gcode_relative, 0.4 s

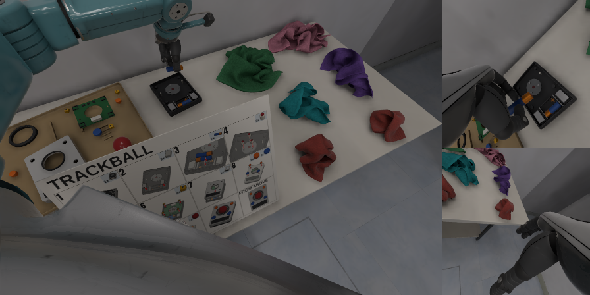R 391 -410 189, 0 0 -100, 100 0 0, 96, tips 15 -12 123, 21 106 124, 4 106 125. L 551 331 144, -25 -9 -96, -58 -78 23, 3, tips 18 -33 107, 18 -57 108, 7 -45 63. Base. Head 20 60. Camera 123 23 568, 47 17 -87, 34 -94 0

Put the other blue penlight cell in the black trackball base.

T2 G91 G1 X0.7 Y-0.1 Z-62.9 A-1.0 B1.4 C0.8 S0.3
